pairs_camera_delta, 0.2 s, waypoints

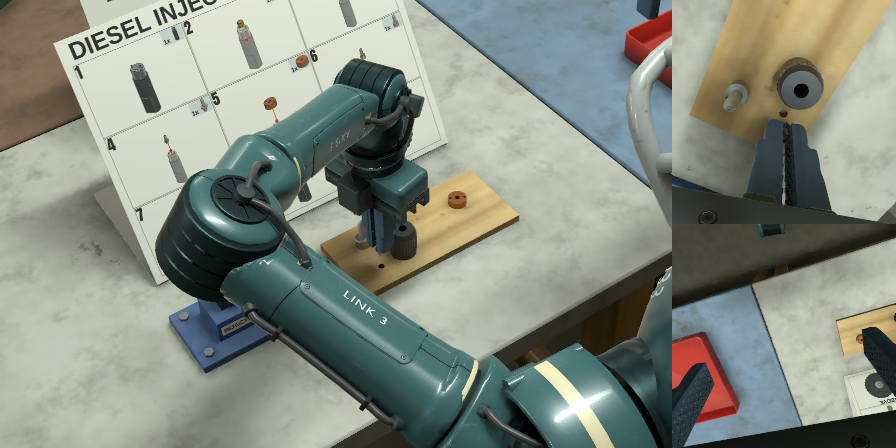R 339 -224 1040, 7 70 71, -88 38 -28, 110. L 50 15 1268, 7 70 71, 73 45 -52, 4. Base. Camera 978, -7 -70 -71

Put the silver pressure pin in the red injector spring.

R: position x=+0 y=+0 z=+0 | L: position x=-2 y=-20 z=-21 grip=+1 | base forward=+0 left=+0 turn_left=+0.0
